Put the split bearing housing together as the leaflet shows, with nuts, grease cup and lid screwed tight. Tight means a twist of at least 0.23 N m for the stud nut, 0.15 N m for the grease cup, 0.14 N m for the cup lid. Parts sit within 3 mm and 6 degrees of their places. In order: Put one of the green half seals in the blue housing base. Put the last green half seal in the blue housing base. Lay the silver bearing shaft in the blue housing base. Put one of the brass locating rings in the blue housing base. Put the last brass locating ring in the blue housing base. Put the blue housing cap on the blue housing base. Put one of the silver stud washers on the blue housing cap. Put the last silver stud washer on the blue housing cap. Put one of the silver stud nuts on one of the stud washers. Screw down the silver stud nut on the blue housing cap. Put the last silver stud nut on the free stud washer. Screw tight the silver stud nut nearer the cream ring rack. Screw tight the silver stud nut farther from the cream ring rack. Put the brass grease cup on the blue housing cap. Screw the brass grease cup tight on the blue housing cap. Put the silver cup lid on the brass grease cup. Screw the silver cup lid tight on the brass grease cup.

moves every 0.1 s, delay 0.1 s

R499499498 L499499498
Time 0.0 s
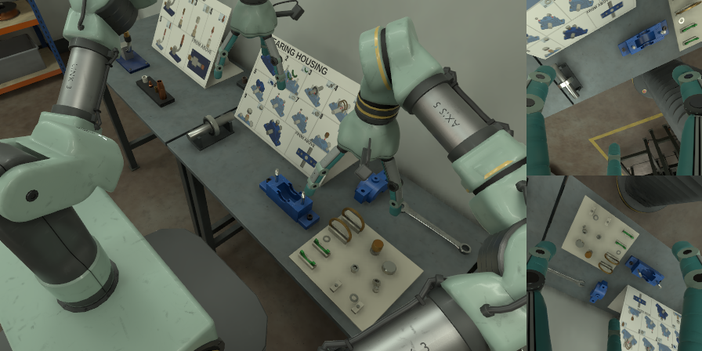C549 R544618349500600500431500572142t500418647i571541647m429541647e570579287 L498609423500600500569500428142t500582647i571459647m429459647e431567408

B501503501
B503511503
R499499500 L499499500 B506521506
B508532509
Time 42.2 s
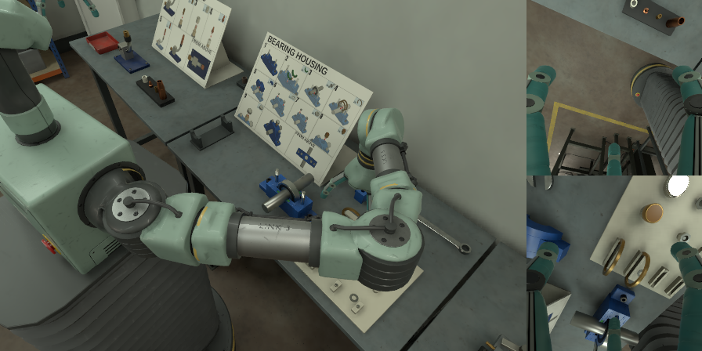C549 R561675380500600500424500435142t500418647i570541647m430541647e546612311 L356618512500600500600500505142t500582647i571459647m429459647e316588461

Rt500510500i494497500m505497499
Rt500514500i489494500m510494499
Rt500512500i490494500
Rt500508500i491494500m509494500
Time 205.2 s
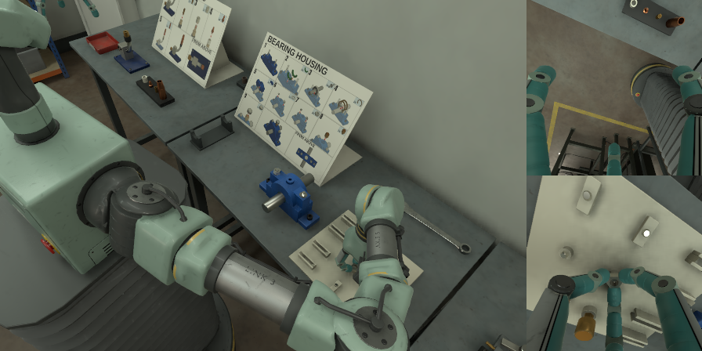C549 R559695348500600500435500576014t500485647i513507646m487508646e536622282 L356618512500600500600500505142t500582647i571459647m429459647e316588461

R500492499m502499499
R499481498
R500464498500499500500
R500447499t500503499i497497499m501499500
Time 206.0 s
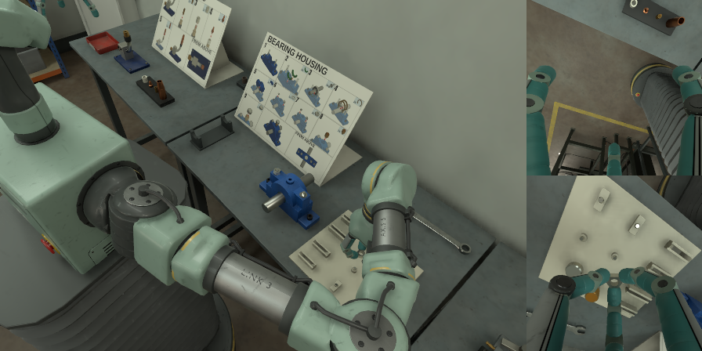C549 R559676348501600500429500570014t500485647i513508647m486508646e535619281 L356618512500600500600500505142t500582647i571459647m429459647e316588461

R489476514500453500500
R489484514500452500500i499499499m499500500
R489488513500451500500t500503499i497497498m503498499
R490492513499451500500t500505498i494496497m505497498
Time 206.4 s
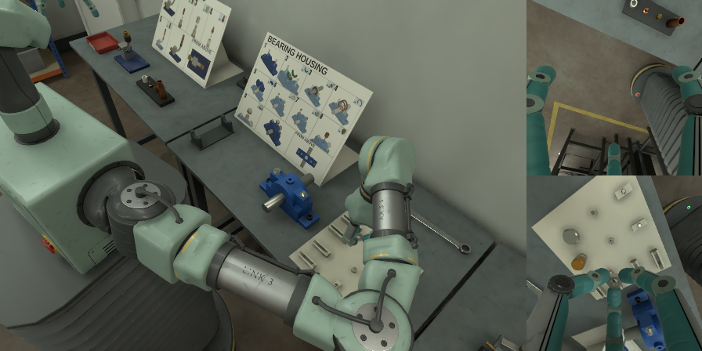C549 R555667353500600501402500522015t500485646i513508646m486508646e538619286 L356618512500600500600500505142t500582647i571459647m429459647e316588461

R490494513500451500500m506497498e507496514 Le502500502
R489497513500451500500t500505498i494496497m505497498
R489498513500451500500
R488499512500451500500t500504498i495496497m504498498
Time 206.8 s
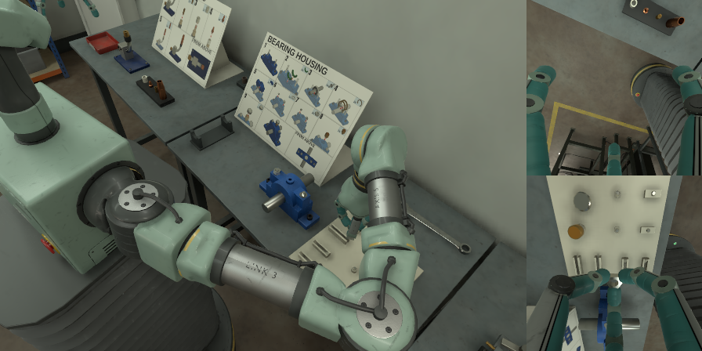C549 R552665358500600500405500468013t500486646i512507646m487507646e539618289 L356618512500600500600500505142t500582647i571459647m429459647e316588461

R489499512500451500500m503498498
R489499513500451500500t500503499i496497498
R490499513500452500500
R490498513500452500500t500504498i495496497m504498498
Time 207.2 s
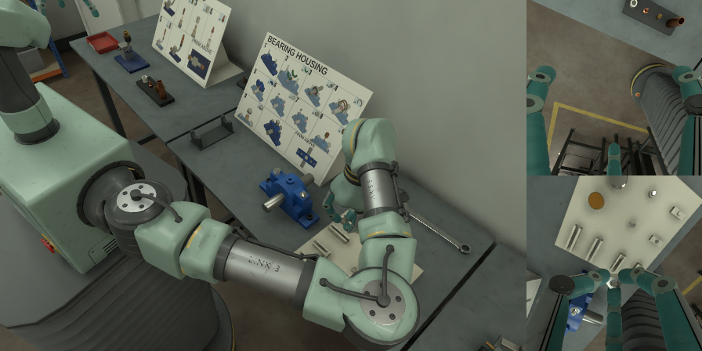C549 R549665361500600500430500429013t500485646i512507646m487507646e541617292 L356618512500600500600500505142t500582647i571459647m429459647e316588461

R490498512500452500500t500505498
R490498512500451500500
R490498513501451500500
R490498513501451501500
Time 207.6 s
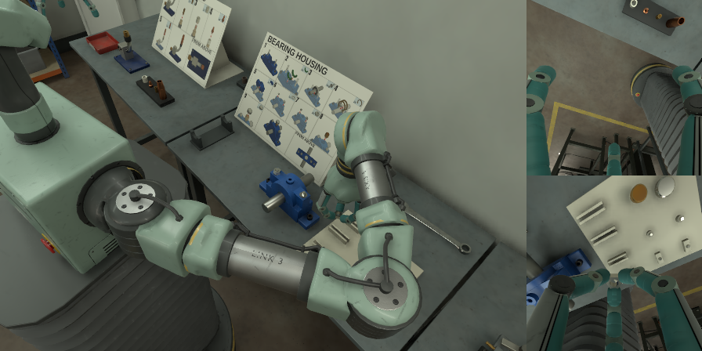C549 R545665366500600500483500401013t500486646i512507646m487508646e542617297 L356618512500600500600500505142t500582647i571459647m429459647e316588461

R490498513500451501500
R490498512500451500500
R490498512500451500500
R490498513500451500500
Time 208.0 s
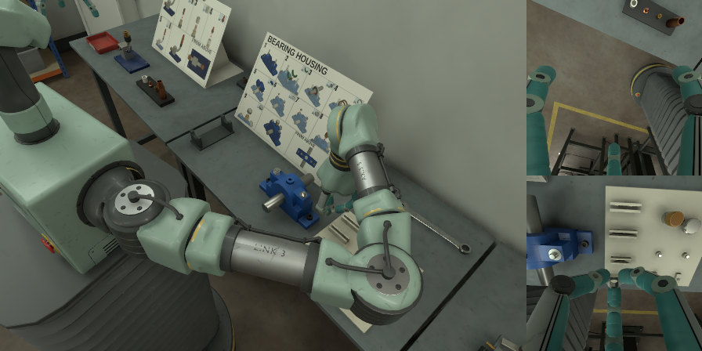C549 R542665370500600500536500407013t500486646i512507646m487508646e544616301 L356618512500600500600500505142t500582647i571459647m429459647e316588461

R490499514500451500500
R490500514500452500500t500504498i496496498m503498499
R490500514501452500500
R490499513501452500500e503492516
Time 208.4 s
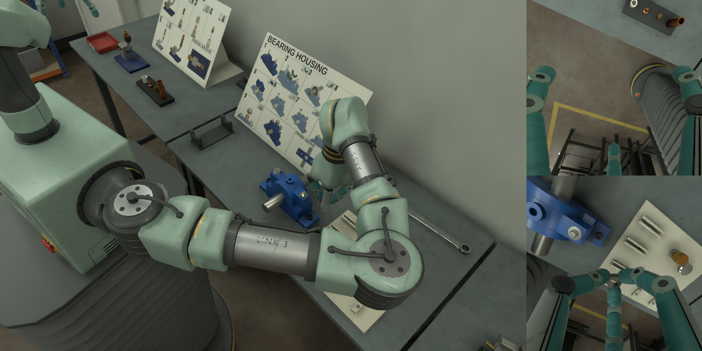C549 R540665375500600499575500433013t500486646i512507646m487508646e545615305 L356618512500600500600500505142t500582647i571459647m429459647e316588461

R489498513501451500500
R489498512500451500500
R489499512500451500500
R490499513500451500500
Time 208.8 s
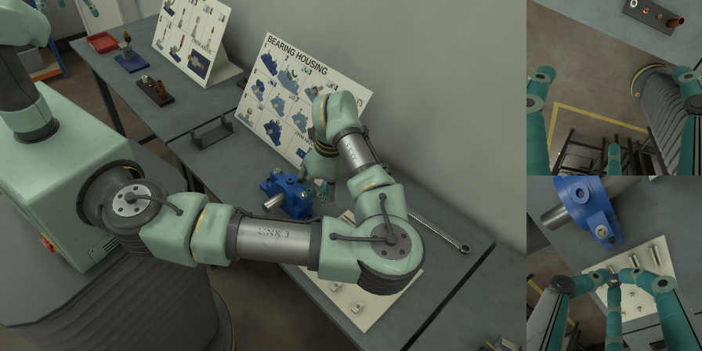C549 R536664380500600500599500488014t500486646i513507646m487508646e546612311 L356618512500600500600500505142t500582647i571459647m429459647e316588461

R490500514500451500500
R489501514500451500500
R489502513500452500500
R489503512500452500500
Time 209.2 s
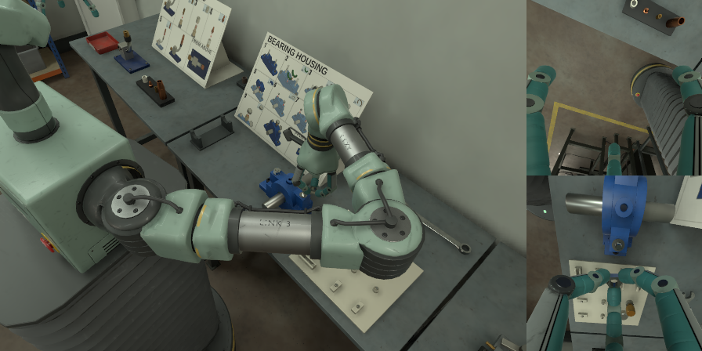C549 R533665384500600500591500540014t500486646i513507646m487508646e547610316 L356618512500600500600500505142t500582647i571459647m429459647e316588461

R490505512500452500500
R490508512500452500500
R491512510500460500500
R494515506500474500500
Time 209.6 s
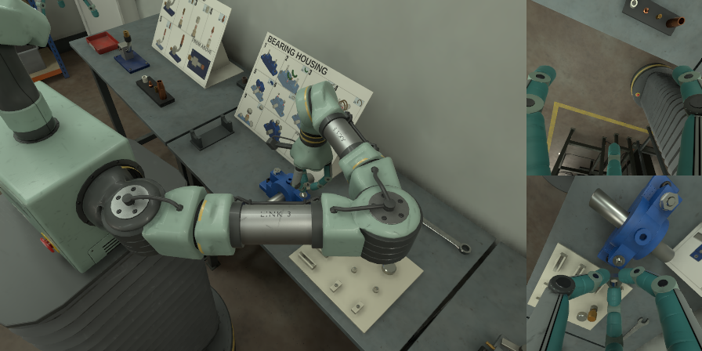C549 R529667388501600499559500581014t500486646i513507646m487508646e547609321 L356618512500600500600500505142t500582647i571459647m429459647e316588461

R497514502500487501500t500503499i497497498m502499499
hold
hold
R500500498501500500500
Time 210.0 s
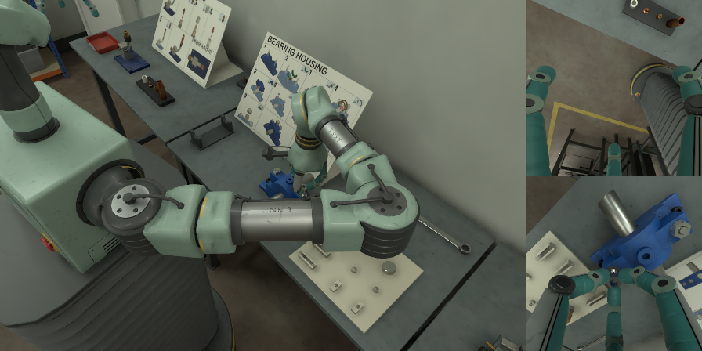C549 R528671390500600499544501590014t500485646i513507646m487508646e547610322 L356618512500600500600500505142t500582647i571459647m429459647e316588461

hold
hold
hold
R500501499
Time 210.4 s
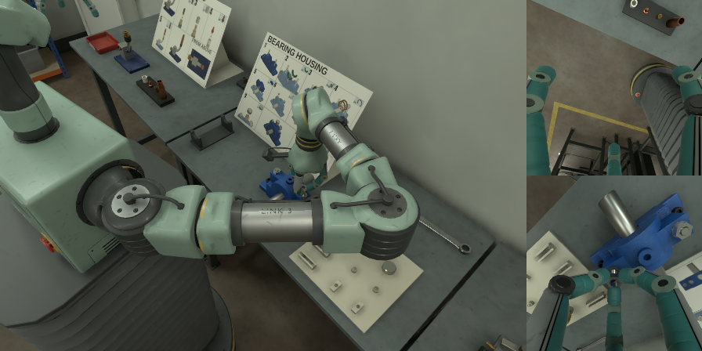C549 R528671390500600500544500590014t500485646i513507646m487508646e547610322 L356618512500600500600500505142t500582647i571459647m429459647e316588461

R500503498
R501505498
R502505498
R502505498
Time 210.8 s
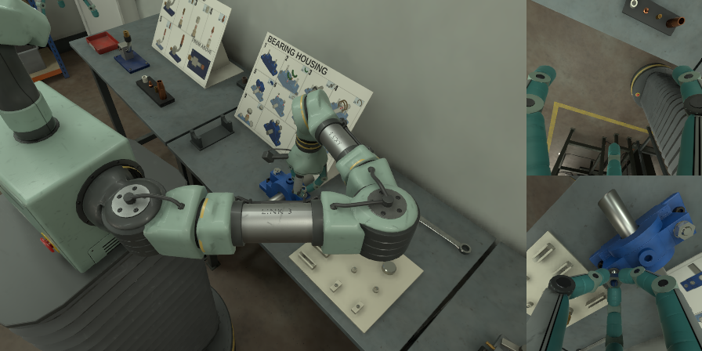C549 R528673390500600500544500590014t500485646i513507646m487508646e547611321 L356618512500600500600500505142t500582647i571459647m429459647e316588461

R501505498
R500504499
R500504499
hold
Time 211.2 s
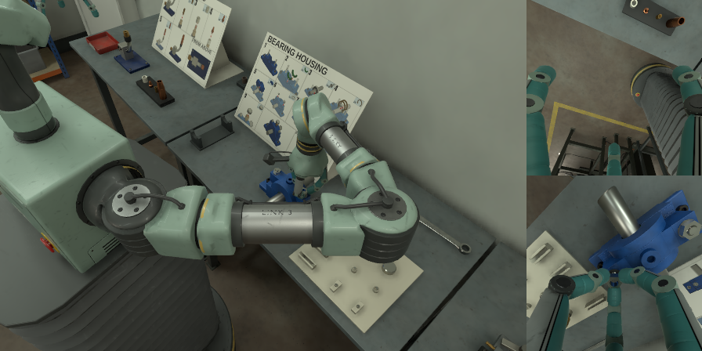C549 R529674390500600500544500590014t500485646i513507646m486508646e547612321 L356618512500600500600500505142t500582647i571459647m429459647e316588461

hold
hold
R500499499500522500500i497499499m502497498
R500499499500544500500
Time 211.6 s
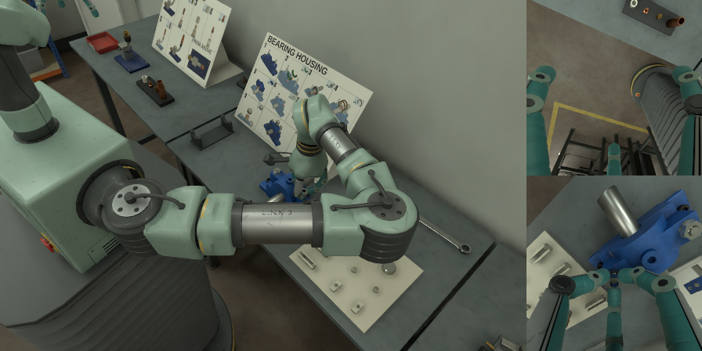C549 R529675389500600500547500588014t500486646i513506646m486508646e547612321 L356618512500600500600500505142t500582647i571459647m429459647e316588461

R500500499500562500500
R500500499500569500500
R500500499500571500500t500504498i496498498m504497498
R500500499500572500500t500505498i495497498m505496498
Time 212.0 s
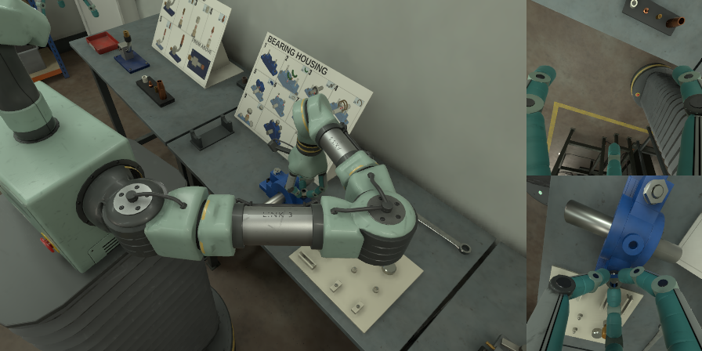C549 R529675390500600500593500536014t500486646i513507646m486508645e547615322 L356618512500600500600500505142t500582647i571459647m429459647e316588461

R500499498500572500500m506496498
R500499498500572500500t500505498i494497498
R500499498500572500500
R499500498500572500500t500504498i495498498m503496498
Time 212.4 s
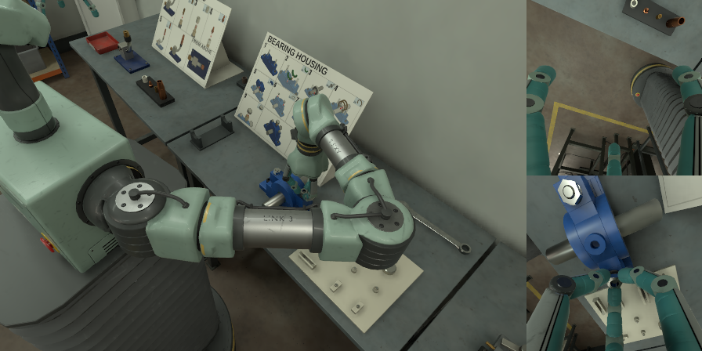C549 R529675390500600500595500469013t500486646i513506646m487508646e547618322 L356618512500600500600500505142t500582647i571459647m429459647e316588461

R499500498500572500500t500503498i496499498m502496498
R499500499500572500500t500502499i497500499m501497499
R499499499500572500500m500497499
R499499499500572500500t500504499i494498498m502496499
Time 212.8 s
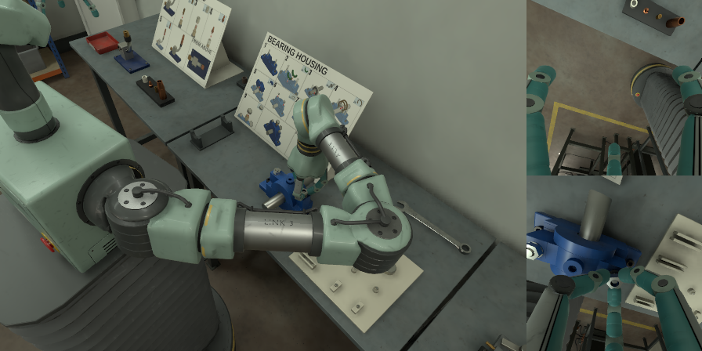C549 R529675390500600500544500410014t500486646i513507646m487508646e547622322 L356618512500600500600500505142t500582647i571459647m429459647e316588461

R499499499500572500500t500504498i493498497m503496498
R499499499500572500500m504497498
R499500499500572500500i495499498m503498499
R498500499500572500500t500503499
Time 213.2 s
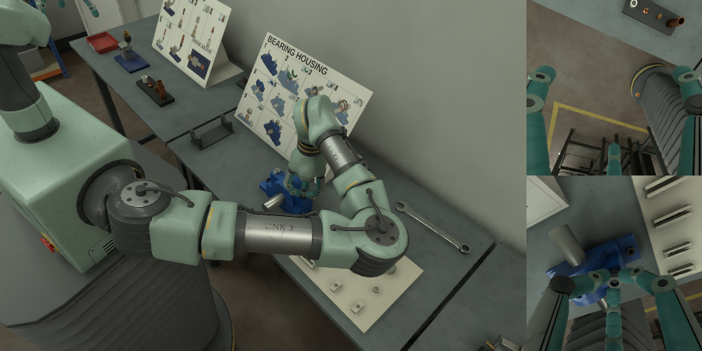C549 R529675390500600500458500409014t500486646i513507646m487507646e547627322 L356618512500600500600500505142t500582647i571459647m429459647e316588461

R498500499500572500500i494499498
R499499499500572500500t500504498m503498498
R499499499500572500500
R499499499500572500500t500503499i495500498m502499499
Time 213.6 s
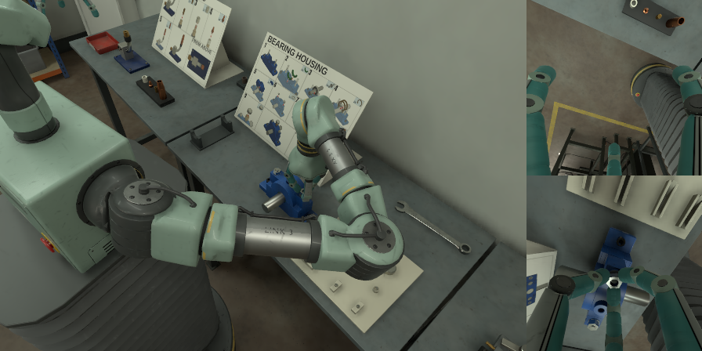C549 R529675389500600500406500466014t500485646i513507646m487507646e546631323 L356618512500600500600500505142t500582647i571459647m429459647e316588461

R499499499500572500500e499510504
R499499499500572500500t500504498i494499497m504498498e500505504
R499499500500572500500i495499498e500501503
R499499500500572500500m503498498e500499504
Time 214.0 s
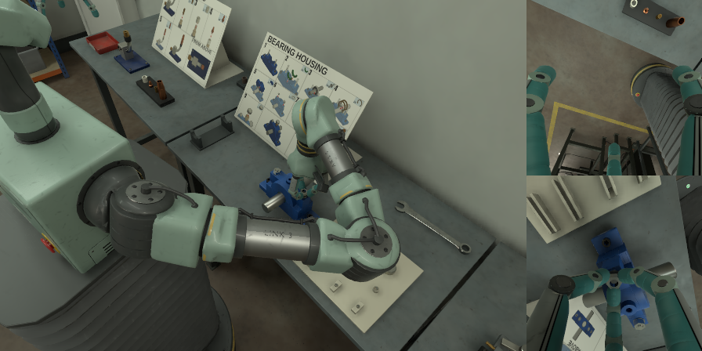C549 R529675389500600500410500543014t500485646i513507646m486507646e546634323 L356619512500600500600500505142t500582647i571459647m429459647e316588461

R499499500500572500500t500505498i494499498m504498498e500499503
R499500499500573500500i494498497m505498498e500500502
R499500499500573500500
R499499499500569500500
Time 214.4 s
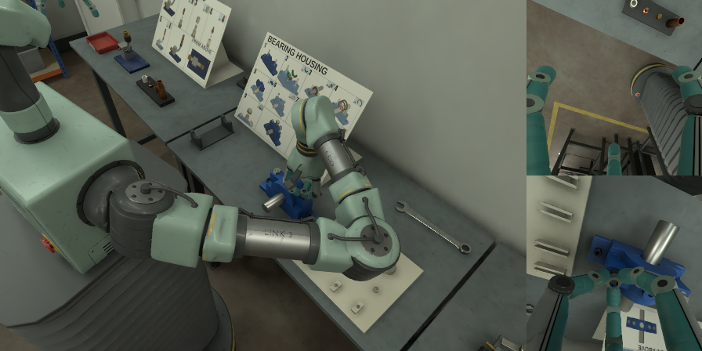C549 R529675389500600500467500595013t500485646i512507646m486507646e546633324 L356618512500600500600500505142t500582647i571459647m429459647e316588461

R499499499500550500500
R499499499500529500500
hold
hold
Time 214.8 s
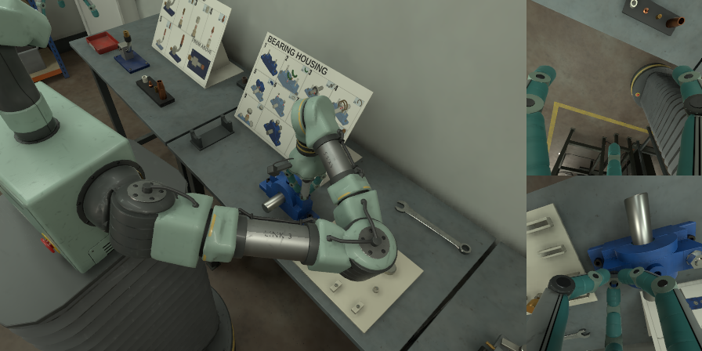C549 R529675389500600500510500599013t500486646i512507646m486507646e546636324 L356618512500600500600500505142t500582647i571459647m429459647e316588461

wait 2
Rt500502499i498499499m503499499
R500499500500499500500t500499500i500499500m501500500
R500499500500498500500t500498500i501501500m499501500
R500500500500497500500t500497500i502502500m498501500
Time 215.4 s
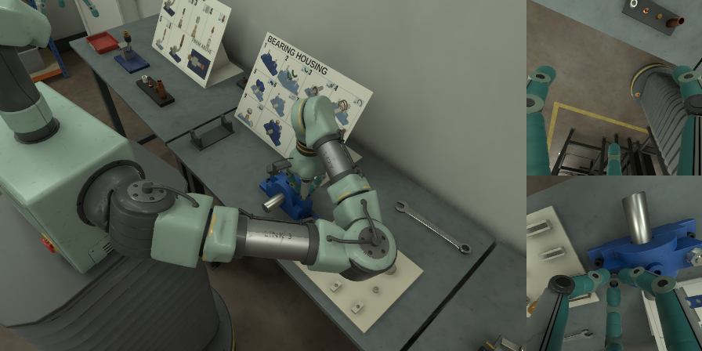C549 R529675389500600500511500599014t500485646i512507646m486507646e546636324 L356618512500600500600500505142t500582647i571459647m429459647e316588461

R500499499501493500500t500497500i503502500m496502500
R500499498501485500500t500497500i504502500
R500499498500468500500t500497500m498501500
R500499498500450500500i503502500m499501500
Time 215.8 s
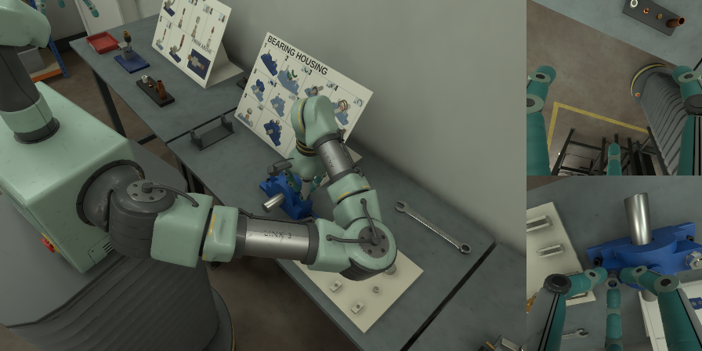C549 R529675390500600500504500600021t500481646i515509646m482509646e546636324 L356618512500600500600500505142t500582647i571459647m429459647e316588461

R500499499500436500500t500498500
R500499499500430500500m499501500
R500499499500428500500
R501498499500428500500
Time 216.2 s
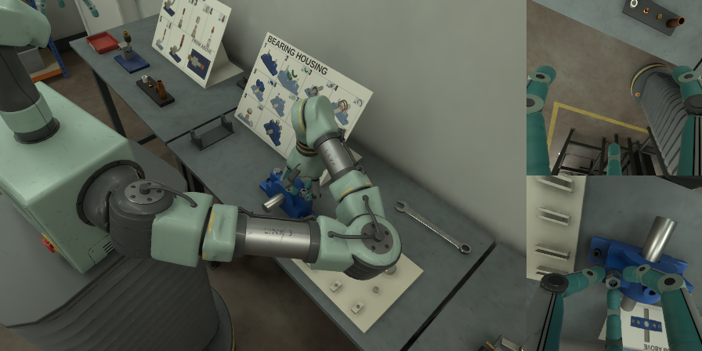C549 R529675390500600500447500585026t500479646i518510646m482510646e546631323 L356618512500600500600500505142t500582647i571459647m429459647e316588461

R501498499500427500500
R501498499500427500500
R500498499500427500500
R499498499500427501500
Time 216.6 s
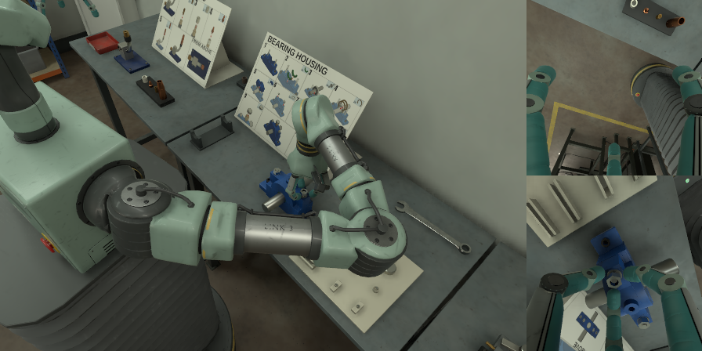C549 R529675390500600500401500511027t500478646i518511646m481510646e547625322 L356618512500600500600500505142t500582647i571459647m429459647e316588461

R499499498500427501500
R500499498500427500500
R500499498501428500500
R500498499501427500500
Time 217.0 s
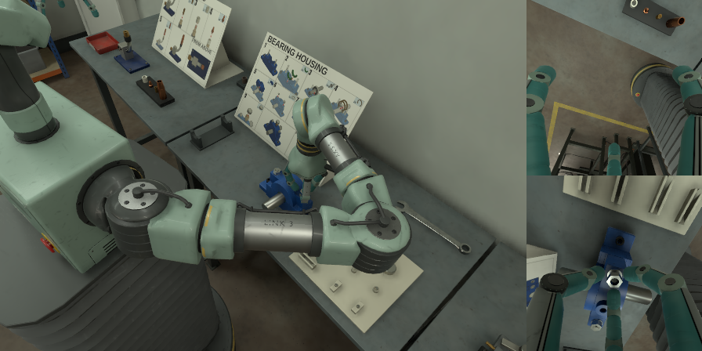C549 R529675390500600500417500444027t500478646i518511646m481510646e547622322 L356618512500600500600500505142t500582647i571459647m429459647e316588461

R500499499500427500500
R500499499500427500500
R500499499500427500500
R500499499500427500500
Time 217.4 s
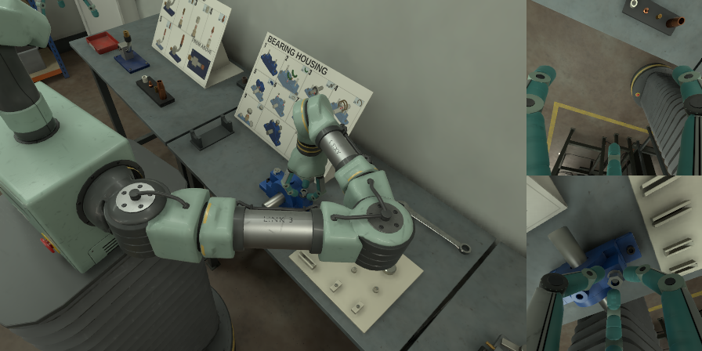C549 R529675390500600500492500400027t500478646i518511646m481510646e547617322 L356618512500600500600500505142t500582647i571459647m429459647e316588461

R500499498500427500500
R500499498500427500500
R500499498500428500500
R500499499500428500500
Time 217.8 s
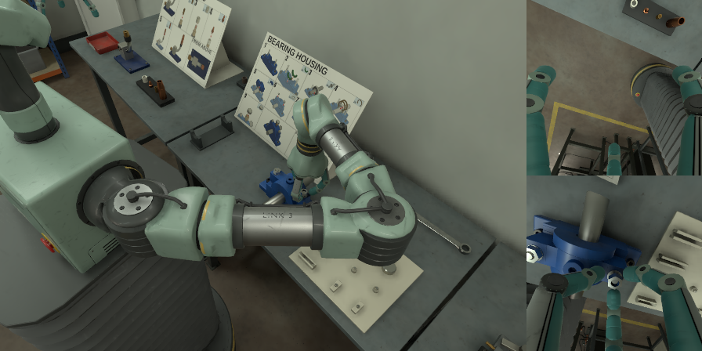C549 R529675390500600500558500419027t500478646i518511646m481510646e547614322 L356618512500600500600500505142t500582647i571459647m429459647e316588461

R500499499500427501500
R500499499500427501500
R500499499500427500500
R500499499500431500500
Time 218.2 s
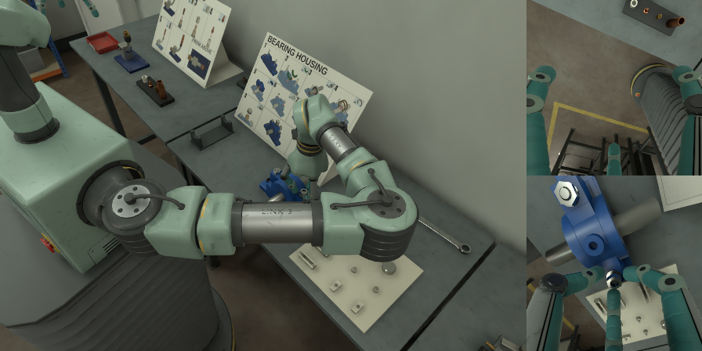C549 R529675390500600499600500495027t500478646i518511646m481510646e547611322 L356618512500600500600500505142t500582647i571459647m429459647e316588461

R500499499500449500500
hold
hold
Rm500501500
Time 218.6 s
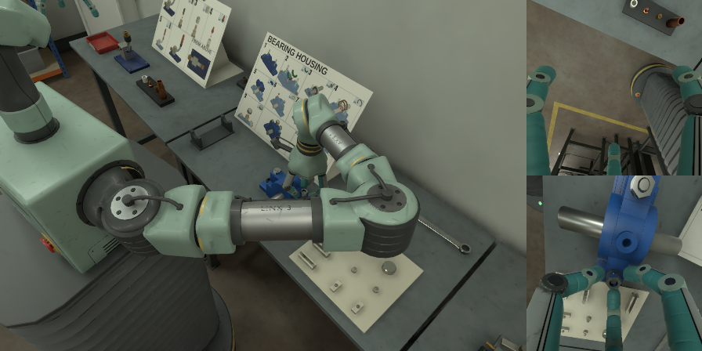C549 R529675390500600499589500545027t500478646i518511646m481510646e547609322 L356618512500600500600500505142t500582647i571459647m429459647e316588461

hold
hold
Rt500504500i497498500m504498500
hold
Rt500504500
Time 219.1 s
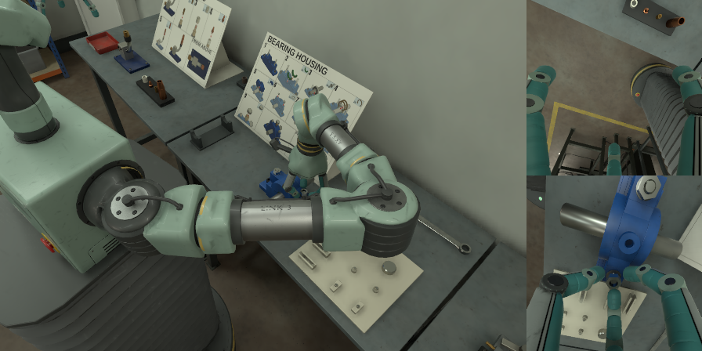C549 R529675390500600499588500548024t500480646i517510646m482510646e547609322 L356618512500600500600500505142t500582647i571459647m429459647e316588461

Rt500504500i497498500m503498500
Rt500503499i497498499m504498499
Rt500502500i499499500m502499500
Rt500502499i499499499m502499499
Rt500503499i497499499m504498498
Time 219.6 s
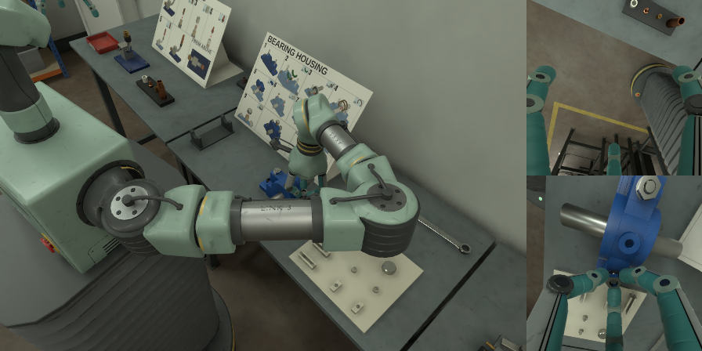C549 R529675390500600499588500547015t500484646i513508645m486508646e547609322 L356618512500600500600500505142t500582647i571459647m429459647e316588461

R500499499500512500500t500502499i498499499m503498498
R499499499500533500500t500503499
R499498499500554500500
R500498499500567500500m503497499
R500498499501572500500i497499499
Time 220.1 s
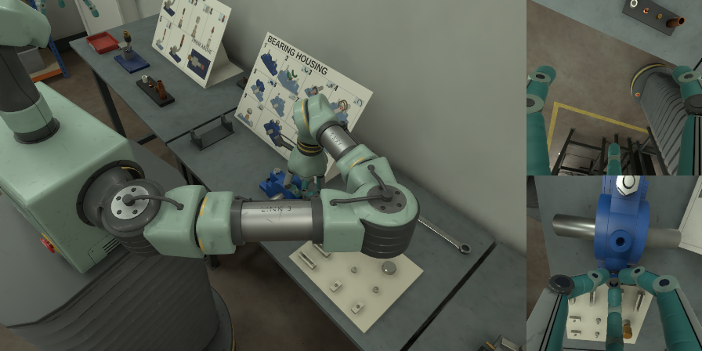C549 R529675390500600499599500513014t500485646i513507645m487509646e547611322 L356618512500600500600500505142t500582647i571459647m429459647e316588461

R500498499500573499500t500503499i496498499m504495498
R499499498500574499500t500504498i495498498m505495497
R499499498500574500500t500505498m506495497
R499499498500574500500
